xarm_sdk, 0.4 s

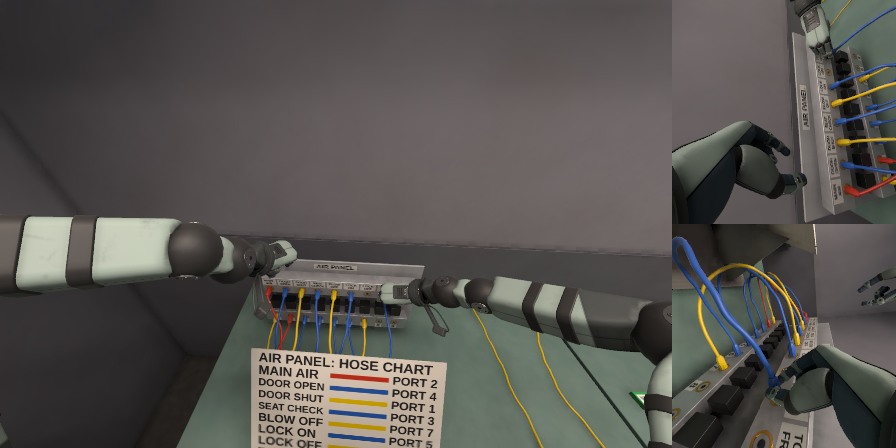R 562 -90 1035, 51 12 -85, -6 99 11, 1, tips 15 30 104, 13 50 105, 6 38 53, -8 36 47. L 496 180 1202, 35 32 -88, -77 63 -8, 17, tips 12 -19 105, 13 -60 105, 5 -36 62, -8 -34 55. Base. Camera 140 10 1594, 81 9 -58, 11 -99 0
right.set_servo_cartesian([561.6, -90.1, 1034.9, 172.9, 30.8, 179.9])
right.set_gripper_position(10)
right.move_thumb(15.0, 30.3, 104.1)
right.move_index(13.1, 49.6, 105.4)
right.move_middle(5.7, 38.0, 52.6)
right.move_ring(-8.4, 36.5, 46.6)
left.set_servo_cartesian([496.1, 179.7, 1202.2, -175.1, 28.0, -127.0])
left.set_gripper_position(179)
left.move_thumb(12.5, -18.7, 104.7)
left.move_index(12.5, -60.1, 105.4)
left.move_middle(5.1, -36.4, 62.1)
left.move_ring(-8.3, -33.7, 55.1)
base.move(0.0, 0.0, 0.0)

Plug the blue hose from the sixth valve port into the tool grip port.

right.set_servo_cartesian([569.3, -91.3, 1035.3, 172.9, 31.0, 179.7])
right.set_gripper_position(0)
right.move_thumb(16.4, 60.6, 87.7)
right.move_index(20.2, 17.6, 86.4)
right.move_middle(5.6, 38.0, 52.5)
right.move_ring(-8.4, 36.8, 47.3)
left.set_servo_cartesian([497.2, 179.5, 1201.7, -175.1, 28.0, -127.0])
left.set_gripper_position(184)
left.move_thumb(12.2, -18.5, 104.8)
left.move_middle(5.0, -36.2, 62.8)
left.move_ring(-8.5, -33.8, 54.3)
base.move(0.2, -0.1, 0.0)
